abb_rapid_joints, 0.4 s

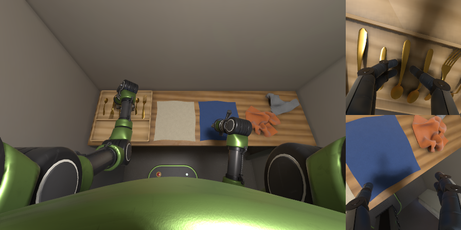R joints 10 -27 130 17 -83 97, 350 -290 140, 16 -42 -89, -40 -85 33, 126, tips 0 -75 146, 12 74 147, -12 74 147. L joints 1 12 75 -39 -93 -82, 527 298 39, 0 0 -100, -15 99 0, 23, tips 0 21 145, 12 -20 146, -12 -20 146. Torso joints 794. Base. Head 0 66. Camera 93 0 916, 41 0 -91, 0 -100 0
T_ROB_R: MoveAbsJ [9.9,-26.6,129.6,16.9,-82.8,96.7], vmax, fine, tool0;
T_ROB_R: g_MoveTo 126.1;
T_ROB_R: Set_thumb [0.0,-74.9,145.6];
T_ROB_R: Set_index [11.5,73.7,146.7];
T_ROB_R: Set_middle [-11.5,73.7,146.7];
T_ROB_L: MoveAbsJ [1.0,12.0,75.3,-39.4,-92.8,-82.1], vmax, fine, tool0;
T_ROB_L: g_MoveTo 23.4;
T_ROB_L: Set_thumb [0.0,20.8,145.3];
T_ROB_L: Set_index [11.5,-19.8,146.3];
T_ROB_L: Set_middle [-11.5,-19.6,146.4];
Set_torso [793.8];
Set_base [0.0,0.0,0.0];
Set_head [0.0,65.9];

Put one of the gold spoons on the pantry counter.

T_ROB_R: Set_index [11.5,73.6,146.8];
T_ROB_R: Set_middle [-11.5,73.6,146.8];
T_ROB_L: MoveAbsJ [0.7,8.3,83.7,-39.8,-95.0,-86.7], vmax, fine, tool0;
T_ROB_L: g_MoveTo 23.6;
T_ROB_L: Set_thumb [0.0,20.9,145.3];
T_ROB_L: Set_index [11.5,-19.7,146.2];
T_ROB_L: Set_middle [-11.5,-19.7,146.3];
Set_head [0.1,65.8];
